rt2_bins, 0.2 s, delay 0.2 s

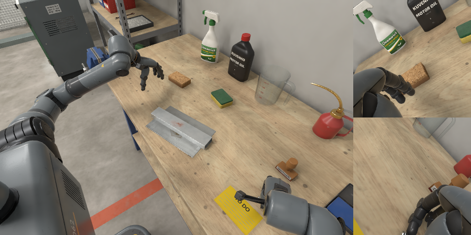R 590 -194 899, 1 -1 -100, 90 43 0, 0, tips 17 37 107, 24 51 108, 6 44 69, -13 40 61. L 520 408 1016, 1 0 -100, -95 -31 0, 90, tips 16 7 123, 28 -100 125, 6 -100 125, -17 -100 121. Camera 254 -263 1535, 34 60 -73, 85 -53 -4

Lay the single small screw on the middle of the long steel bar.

0 128 128 135 128 128 128 254 128 128 128 128 128 128 128 128 128 128 128 128 128 128 128 128 128 128 16 128 128 128 128 128 128 128 128 128 128 128 128
